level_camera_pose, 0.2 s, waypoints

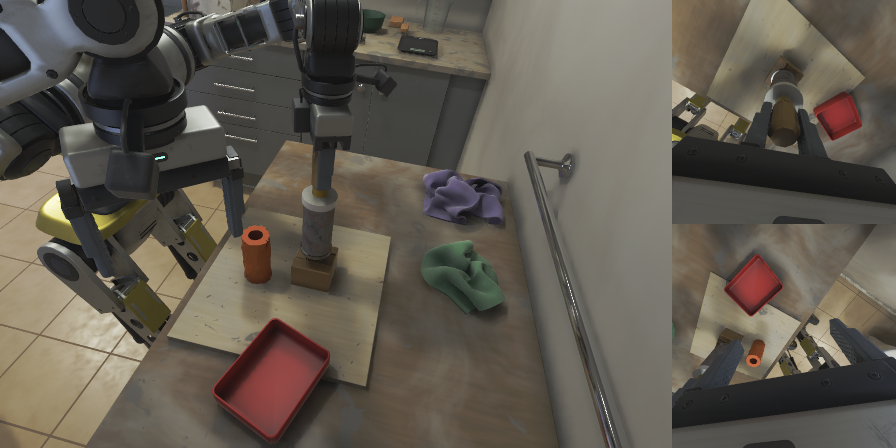R -134 275 274, 0 100 0, -86 0 -51, 110. L 7 334 492, 0 100 0, 19 0 -98, 31. Base. Camera 572, 6 66 75, 100 -8 0
R467569319500600500414500449110 L502583373500600500519500402031 B500500500

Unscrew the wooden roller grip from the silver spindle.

L502583373500600500562500422022
